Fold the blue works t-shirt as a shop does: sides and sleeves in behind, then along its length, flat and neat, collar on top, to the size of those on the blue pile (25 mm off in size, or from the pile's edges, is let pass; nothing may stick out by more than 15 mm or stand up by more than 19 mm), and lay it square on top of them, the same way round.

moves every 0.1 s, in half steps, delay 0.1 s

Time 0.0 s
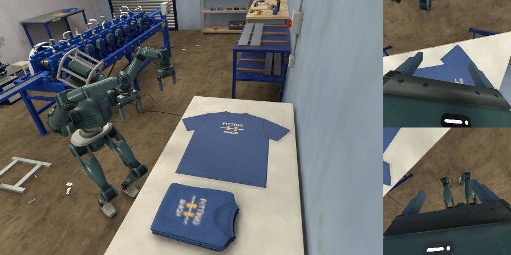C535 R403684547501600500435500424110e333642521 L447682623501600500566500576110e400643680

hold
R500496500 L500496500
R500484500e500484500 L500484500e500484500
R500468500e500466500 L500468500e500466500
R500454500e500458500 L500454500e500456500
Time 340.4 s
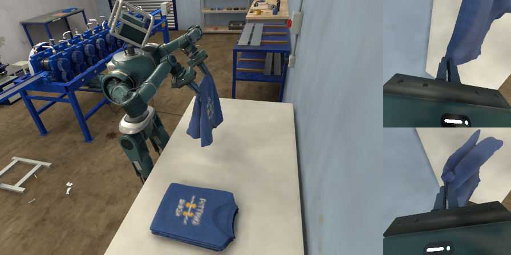C535 R498647532560579512421557522006e434619459 L512646578553581476421558522005e498610664

B500492500
hold
hold
hold
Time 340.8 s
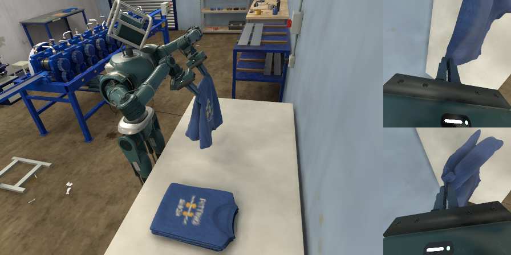C535 R497647528560579512421557522006e433619455 L511646574553581476421558522005e497610660

hold
hold
hold
hold
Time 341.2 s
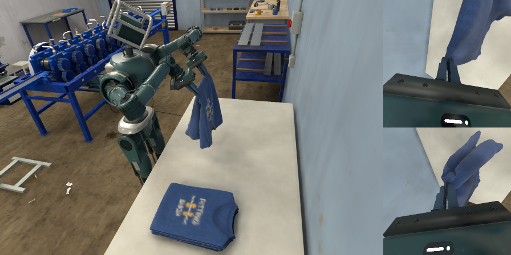C535 R497647528560579512421557522006e433619455 L511646575553581476421558522005e497610661

hold
hold
hold
hold
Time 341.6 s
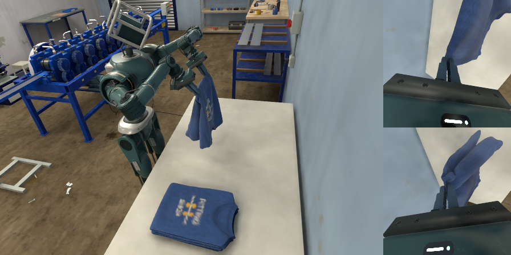C535 R497647528560579512421557522006e433619455 L511646575553581476421558522005e497610660

hold
hold
hold
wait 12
R501500502502498499500 L499500498498500501500
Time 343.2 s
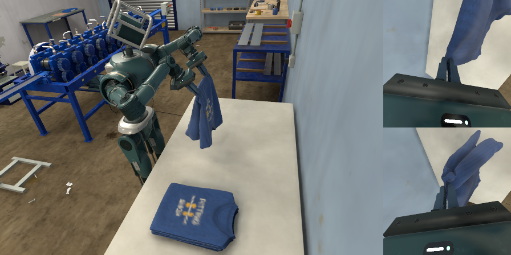C535 R497647528560579512421557522006e433619455 L511646575553581476421558522005e497610660

R501500504504496499500 L497500495496502501500
R502500506506496498500 L498500494494504502500
R503500508506496498500 L497500492494504502500
R504500509506496498500 L497498492494504502500
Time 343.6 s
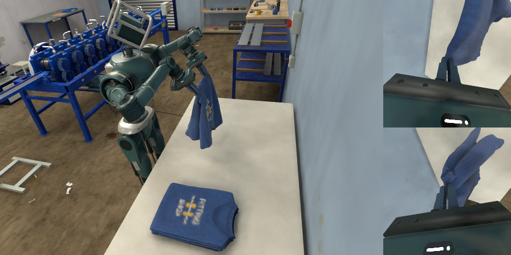C535 R498647529560578516421557522006e432620455 L511646574552581473421557522005e497611661

R504498509506494498500 L496498491493504500500
R502498511508494497500 L496500491491506501500
R502500511508494497500 L498500489492506503500
R502500511508494497500 L498500489492506503500
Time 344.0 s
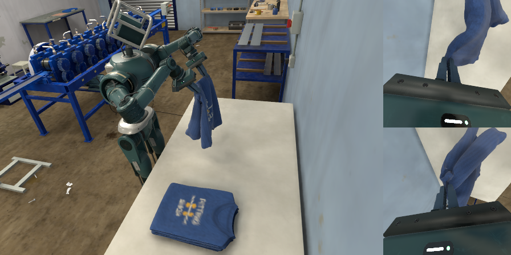C535 R498647532561576523421557522006e432622454 L510646572550580467421558522005e497612662

R503500508508494497500 L498498489491506501500
R501500509508494497500 L496498491491504501500
R502500511508496497500 L497500492492504503500
R502500511506496498500 L497500492492504503500
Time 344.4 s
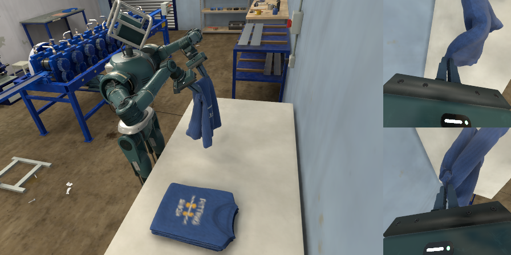C535 R499647534561573530421557521006e431624453 L509646569547579460421558521005e497614664

R503500508506496498500 L497500492494504502500
R502498506506496498500 L498500494496504501500
R501498504504496499500 L498500494496504501500
hold
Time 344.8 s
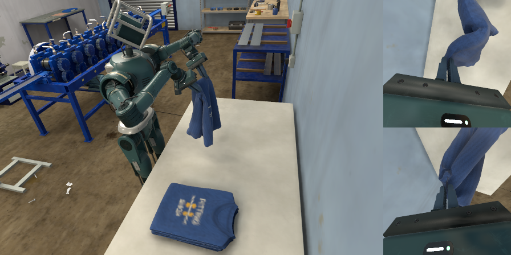C535 R500647535561571534421557521006e430626453 L509646568545578455421558522005e497616665

R501500502
hold
hold
hold
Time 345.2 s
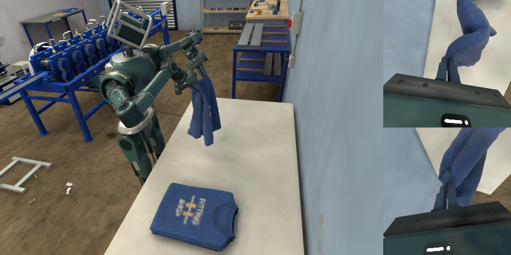C535 R500647536561571535421557521006e430626453 L509646568544577454421558522005e497617665

hold
hold
hold
hold
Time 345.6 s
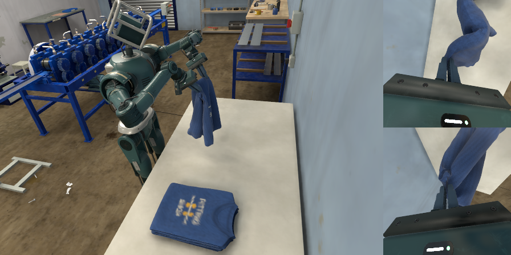C535 R500647536561571535421557521006e430626453 L509646568544577454421558522005e497617665

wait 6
R498500497 L499498503500498500500
R498500494498502501500 L501498504503496501500
R497500492494504502500 L503500508504496499500
R497500492494504502500 L504500509506496498500
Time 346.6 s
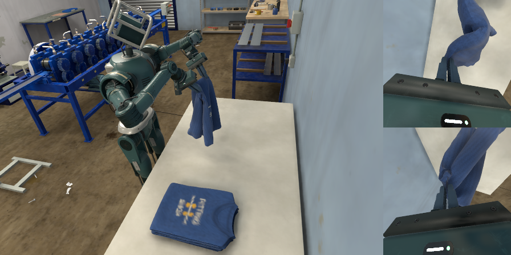C535 R499647535561572534421557521006e430626453 L509646568545578456421557521005e497616665

R497500492494506502500 L504500509508496497500
R496500491494506502500 L502500511508494497500
R498500489491504501500 L502500511506494498500
R498498489491506501500 L502500511506494498500
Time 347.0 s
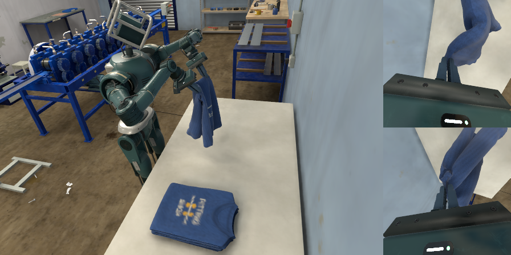C535 R499647533561574528421557522006e430624453 L510646570547579462421557522005e497615664

R498498489492506503500 L505500511508494497500
R495500489492506503500 L504498509508494497500
R497500488492506503500 L502498511508494497500
R498500489494504502500 L502500511508494497500
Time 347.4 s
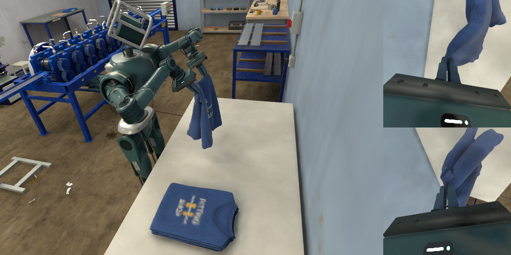C535 R498647531561577521421557522006e431622454 L511646572550580468421558522005e497613663

R497500492494504502500 L502500511506496498500
R496500491494504502500 L503500508506496498500
R497500492494504502500 L503500508504496499500
R498500494496504501500 L502500506503496498500
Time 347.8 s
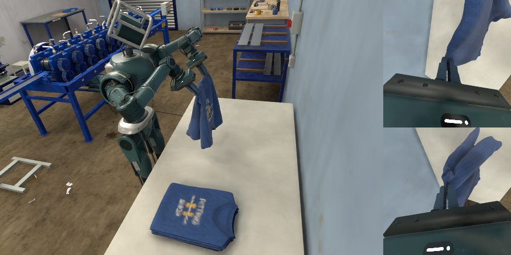C535 R498647529560578515420557522006e432621454 L511646575552581474421558522005e497611662

R499498498497502499500
hold
hold
hold
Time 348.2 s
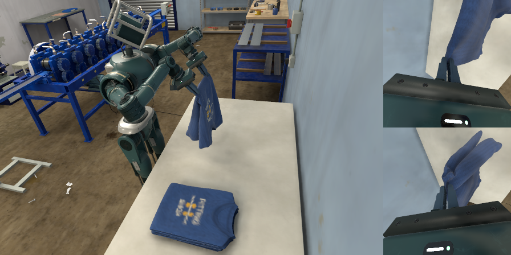C535 R497647528560579512421557522006e432620455 L511646575553581476421558522005e497611661

hold
hold
hold
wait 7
R516502502498500497500 L517500503501500497500
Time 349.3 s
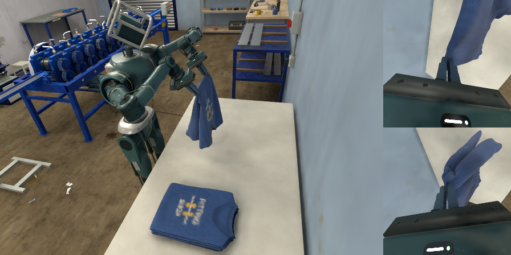C535 R497647528560579512421557522006e432620455 L511646575553581476421558522005e497611661

R532502505498500494500 L533502506498500494500
R543504507497500492500 L544504508497500492500
R549504508498500489500 L550504510496498491500
R553504507498500489500e525500515 L554504509498500489500
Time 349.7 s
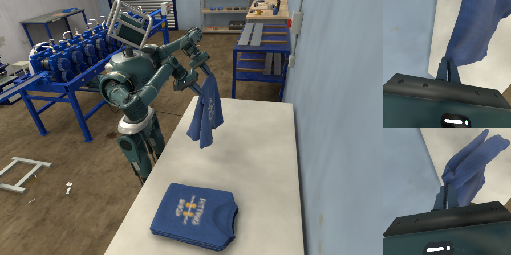C535 R503647529563577511423560521006e436621456 L517646576556579475424561521005e497613663

R557504509498500489500 L559504508497500488500
R562506509497500488500 L564506509497500488500
R564510509497500488500 L566510511497500488500e496514515
R567510510498500487500 L567510510495500486500e496516515
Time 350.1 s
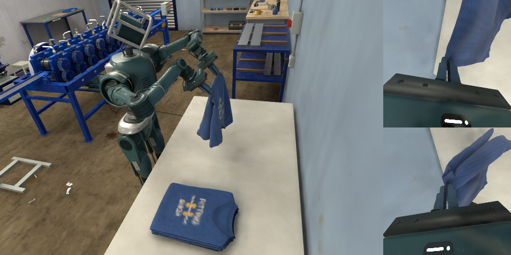C535 R516649531569572510428567519006e442622460 L530648578562574474429567520005e496617667

R570510510497500485500 L569510509495500486500e498518511
R572510509495500486500 L572510509495500486500
R573510511497500488500 L573512511495500486500
R573512511497500488500 L573514511497500488500
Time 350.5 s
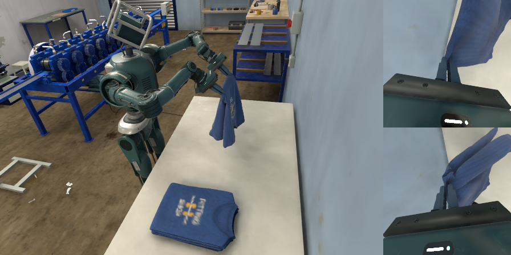C535 R531651533576565508435574518006e449625466 L546650580569567472435574518005e496621669

R572514509498500487500 L572514509497500488500
R571514508498500487500 L571514508495500486500
R569516509497500488500 L569516509497500488500
R567518510497500488500e527510532 L566518508497500488500
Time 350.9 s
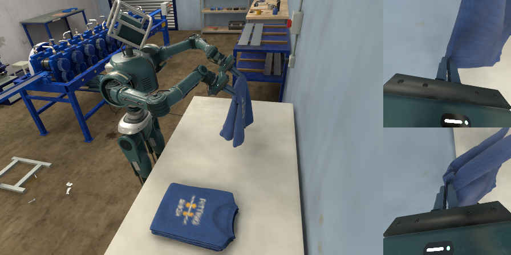C535 R547654535581558506441579516006e457628472 L562653583575559470442580516005e497625670

R564518509497500488500 L563518508497498488500e506512491
R561516507498500489500 L561518507498500489500
R556518508499500491500 L555516506496500491500
R552518506499500491500 L551518507497500492500
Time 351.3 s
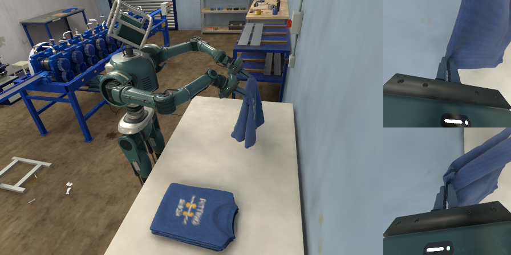C535 R562658537585552505448584514006e463631480 L576657584579553469449585514004e498628667

R548516506499500491500 L548514506497500492500
R542512505499500491500 L541514503497500492500
R532512505 L531512503498500494500
R506510505 L506510505
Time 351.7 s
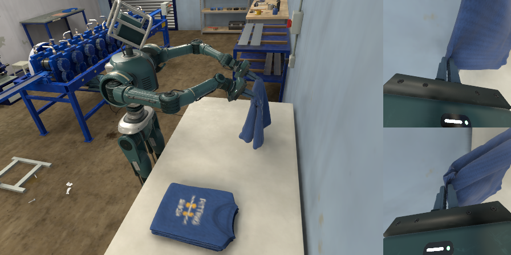C535 R572662539588547505453587513006e467635487 L587661586582548468454588512004e500632665

R481510508500500500500 L482510510500500500500
R467510508501500502500 L466510511501500502500
R462512509502500503500 L462512511501500504500
R461514510501500504500 L462516511502500506500
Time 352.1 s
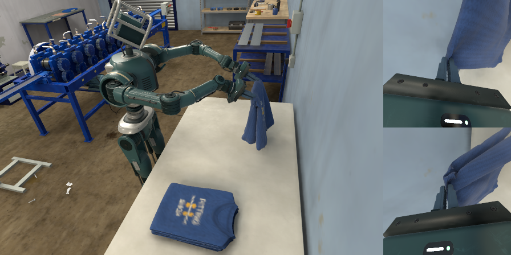C535 R570665540588547505453587513006e466636487 L585664587582548468454588512004e499634667

R459516511502500506500 L459518511502500506500
R457518512502502506500 L457520512502500506500
R454520514502500506500 L456520513502500506500e486494522
R451522514503500508500 L454522514503500508500e487496523
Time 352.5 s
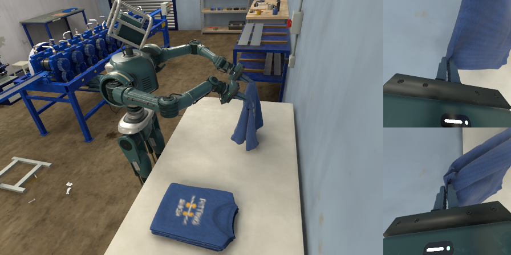C535 R561668543586550505450585514006e464638483 L576667590580551469450586513004e496635672

R451524514501500509500 L451522514503500508500e487504521
R451526514501500509500 L450526515501500509500e486504522
R449528513502500511500 L450530515502500511500
R447528514503500512500 L447530514503500512500
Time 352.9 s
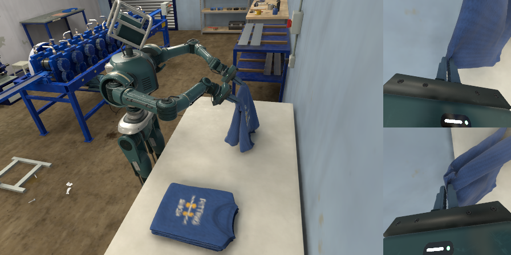C535 R550674546583555506445582515006e463640480 L565673593577557470445582515004e492635677

R445532515505500514500 L445532515503500512500
R445534515505500514500 L445534515505500514500
R445536515503500515500 L445536515505500514500
R445536515503500515500e497504495 L445538515506500515500
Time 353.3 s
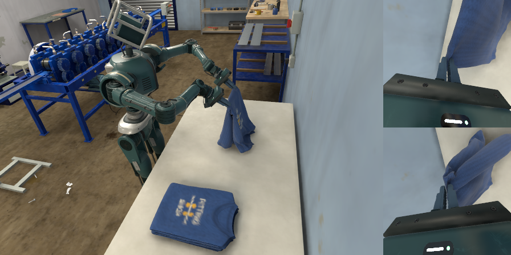C535 R538680549577563508437576517006e461642478 L553680596571564471438576517004e489636682

R445538515503500515490 L446540517504500517500
R445542515504500517500 L447542514504500517500e488500515
R446544517506500515500 L447544514506500515500
R447546514504500517500 L449544513506500515500
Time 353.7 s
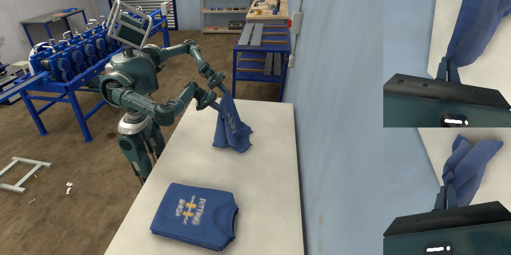C535 R526689552570571509429567519005e460644477 L541689600563573474429568519004e486637685

R449546513505500518500 L450548515505500518500
R450548515505500518500 L448550516505500518500
R450550515505500518500 L450550515505500518500
R450550515505500518500 L449550513505500518500
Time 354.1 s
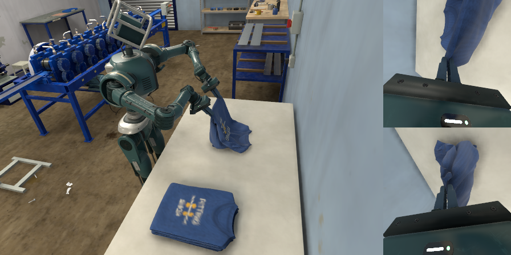C535 R515699556560579512421557522005e459649477 L530699603553581477421558522004e484639687

R450550512505500518500 L451550514505500518500
R451548514504500517500 L451550514505500518500
R451548514504500517500 L451550514504500517500
R451548514505500518500 L453548513504500517500e500504500
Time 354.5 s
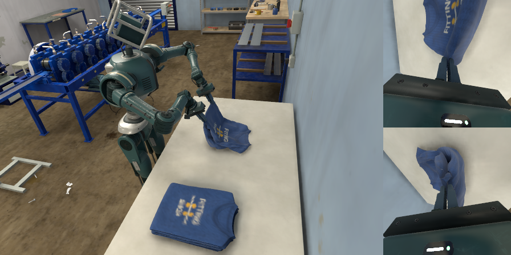C535 R504710558549586515414545524005e458655478 L519710606541589480414546524004e483642688

R456548513507500517500 L456548513505502518500e501508497
R457548512506500515500 L457548512507502517500e502512496
R457548512504500517500 L457548512506500515500
R457546512504500517500 L459546511503500515500
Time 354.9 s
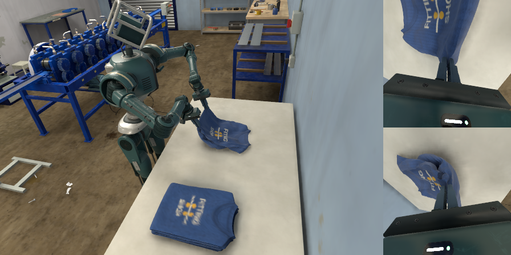C535 R494721561538591518409533525005e456662478 L509721609530594483409533526004e483644688

R459544511505500514500 L459546511504500517500
R461542510505500514500 L459544511505500514500
R463540510505500514500 L461540510503500512500
R463538510503500512500 L463538510503500512500
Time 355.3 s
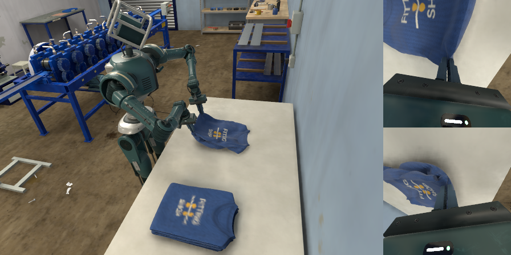C535 R485731564527594521406522526005e453667479 L500731611519597486406522527004e483648687

R463538510502500511500 L466538511503500512500
R466536511502500511500e495516506 L468536510502500511500
R468532510503500508500e495514506 L467532508503500508500
R470530509503500508500 L470530509503500508500
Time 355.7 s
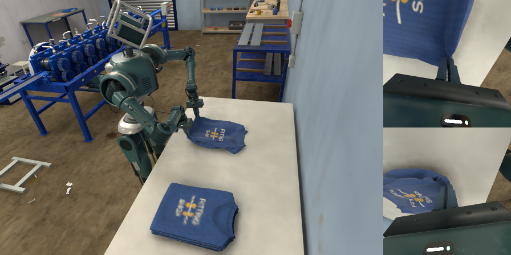C535 R477739566519595523404513527005e451672481 L492739613511599488405514527004e483651686

R471528507503500508500 L472528509502500506500
R476524507502500506500 L474526508502500506500
R477522506501500504500 L477522506502500506500
R488512503 L487514502
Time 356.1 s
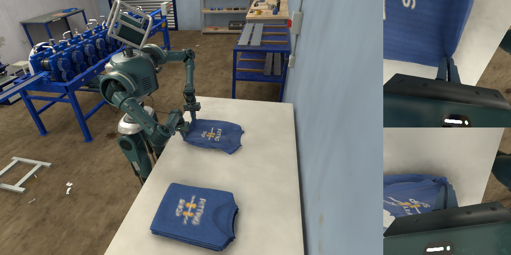C535 R471746568514596525404508527005e449676482 L486746615506599490404509527004e482654686

R496504501 L496504501
hold
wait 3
L502500499
R503500498 L503500498 B499501500
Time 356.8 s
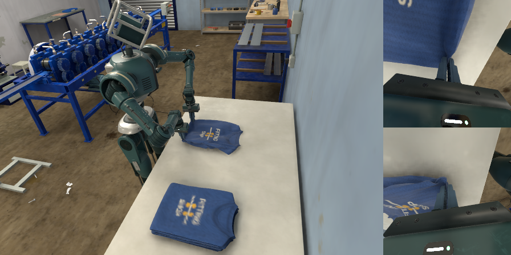C535 R469747568514596525404507527005e449677482 L484747615505599490404507527004e482655685

R504500495 L504500495 B497502500
R505500494 L504500495 B496502500
R505500494 L505500494 B496503500
R506500491 L508500490e512496489 B496503500
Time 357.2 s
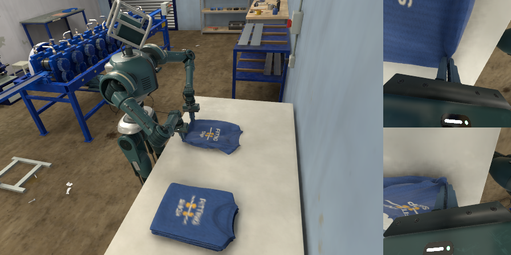C535 R469747568514596525404507527005e448676483 L484747615505599490404507527004e482655686

R509500489 L509500489 B494504500
R511500488 L511500488 B493504500
R511500488 L511500488 B493505500
R513500487 L514500485 B492505500
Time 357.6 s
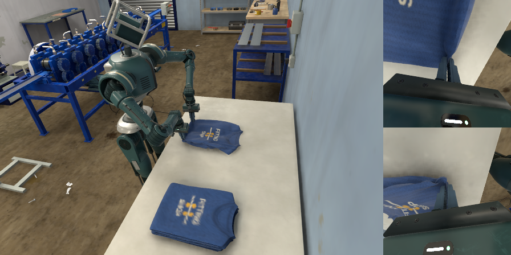C535 R469747568514596525404507527005e446675483 L484747615505599490404507527004e482655685

R515500483 L515500483 B491506500
R515500483 L514500481 B490506500
R515500483 L515500483 B490507500
R516500482 L518500480 B489507500
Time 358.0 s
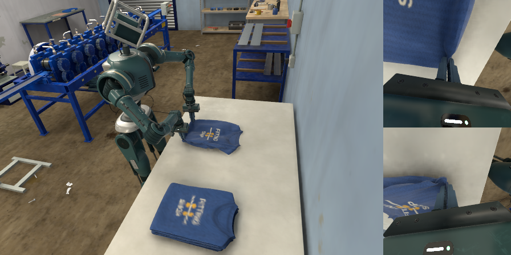C535 R469747568514596525404507527005e442674485 L484747615505599490404507527004e482656686

R520500479 L520500479 B489508500
R519498478 L519500478 B488508500
R519500478 L519500478 B487508500
R520500477 L519500478 B487508500
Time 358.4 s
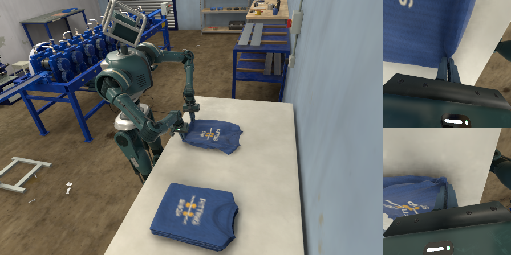C535 R469747568514596525404507527005e438671487 L485747615505599490404507527004e481657686

R520500477 L520500477 B487508500
R520500477 L522500475 B487509500
R522500475 L522500475 B486509500
R522500475 L522500475 B486509500
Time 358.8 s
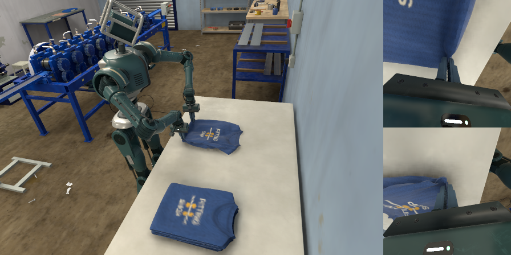C535 R469747568514596525404507527005e432669490 L485747615504599490404507527004e479658686

R522500475e502484492 L522500475 B486509500
R521500474 L524500474 B486509500
R521500474 L524500474 B486509500
R522500475501500502500 L521500474 B486510500
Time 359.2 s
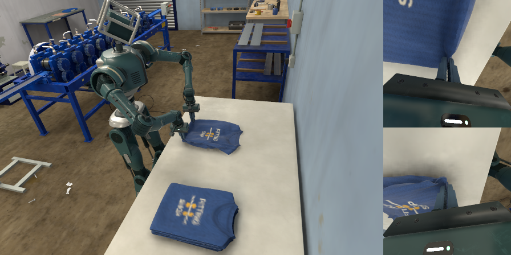C535 R469747568514596525404507527005e427666493 L485747615504599490404507527004e476658687

R522500475 L521500474 B486510501
R522500475 L522500475 B486509501
R520500477 L520500477 B486508500
R520500477 L520500477e511496473 B487508499
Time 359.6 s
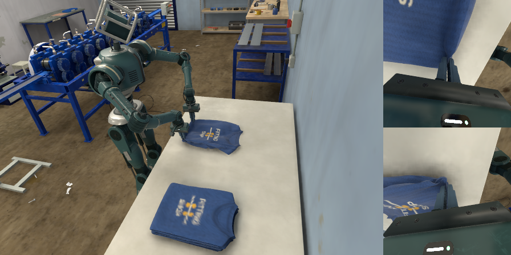C535 R469747568513596525404506526005e422665498 L485747615504599490404507527004e473659687

R520500477 L520500477 B487509500
R520500477 L520500477 B487509500
R520500479 L520500479 B488508500
R518500480 L518498480 B489507500
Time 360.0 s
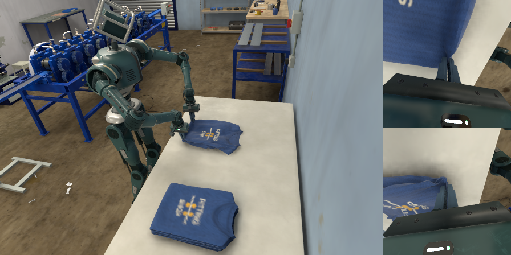C535 R469747568513596525404506527005e417664502 L484747615504599490404507527004e471659686

R517500479 L517500479 B489507500
R515500480 L516500482 B489507500
R513500484 L515500483 B490506500
R514500485 L513500484 B491506500
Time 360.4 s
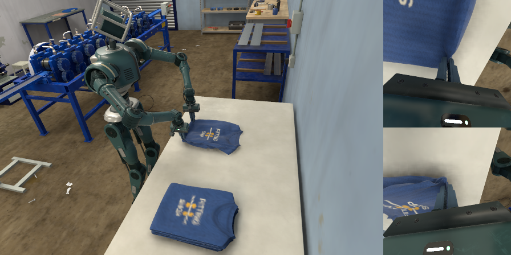C535 R469747568513596525404506527005e413663506 L484747615504599490404507527004e468659686

R514500485 L513500484 B492505500
R513500487 L513500487 B492505500
R511500488 L509500489 B493505500
R508500490 L508500490 B494504500
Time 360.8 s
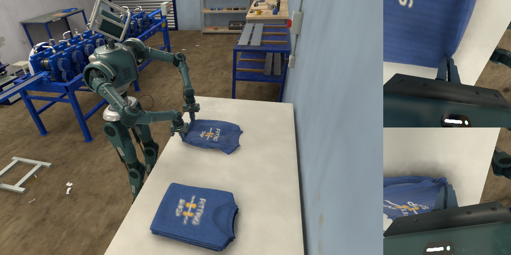C535 R469747568513596525404506527005e411663509 L485747615504599490404507527004e465660686

R509500492 L509500492 B495503500
R507500493 L507500493 B496503500
R504500495 L505500494 B497502500
R504500495 L505500497 B498501500
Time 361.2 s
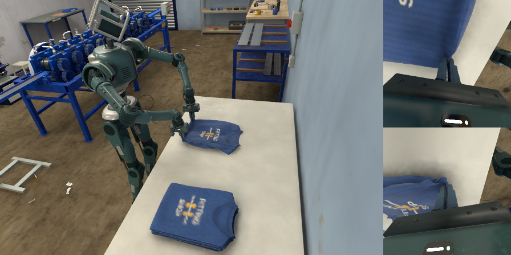C535 R469747568513596525404506527005e409663512 L484747615504599490404507527004e464660686

L502500496 B498501500
hold
hold
R500500500
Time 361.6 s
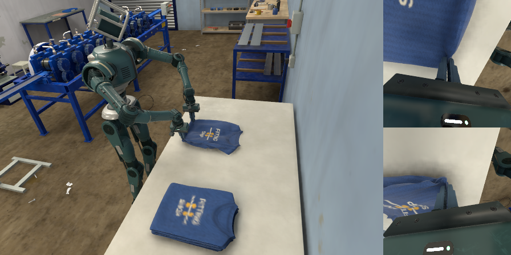C535 R469747568513596525404506527005e408663512 L484747615504599490404507527004e463660686

hold
hold
hold
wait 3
R500498500e501504497 L500498500e501504502
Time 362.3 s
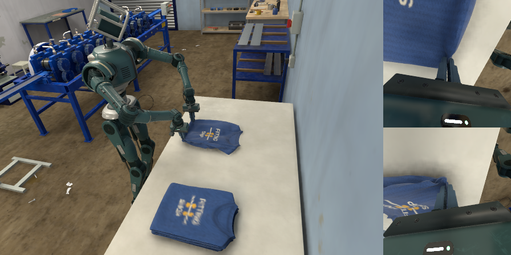C535 R469747568513596525404506527005e408663512 L484747615504599490404507527004e463660686

Re499506496 Le502506503
Re498508494 Le503508505
Re498510494 Le503510505
Re498512494 Le503512505
